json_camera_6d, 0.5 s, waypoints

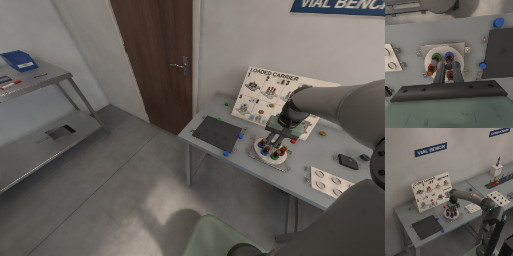R 349 64 562, 0 69 72, -86 -37 36, 17. Base. Camera 557, 0 -69 -72
{"arm": {"position": [0.349, 0.064, 0.562], "rotation": [-0.516, 0.619, -0.592, -0.857, -0.372, 0.357], "gripper": 0.017}, "base": [0.000, 0.000, 0.000]}

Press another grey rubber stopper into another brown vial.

{"arm": {"position": [0.347, 0.074, 0.572], "rotation": [-0.516, 0.624, -0.587, -0.857, -0.375, 0.354], "gripper": 0.010}, "base": [0.000, 0.000, 0.000]}
